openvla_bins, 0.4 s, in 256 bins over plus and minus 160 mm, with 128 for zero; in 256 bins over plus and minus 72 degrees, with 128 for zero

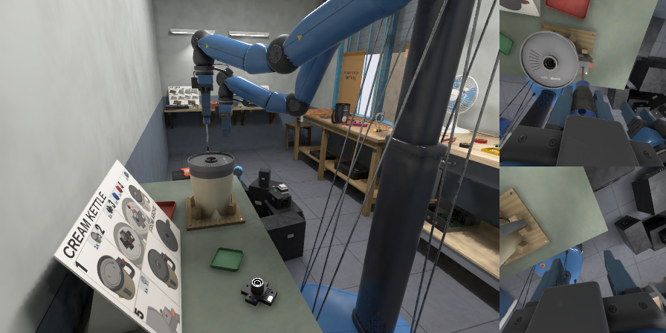R -102 -154 1174, 0 94 34, 3 -34 94, 65. L -156 -199 947, -1 94 35, -21 -35 91, 33. Base. Camera 507, 1 -94 -35

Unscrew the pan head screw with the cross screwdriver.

128 128 128 128 128 128 177 127 128 128 128 189 151 1 128 128 128
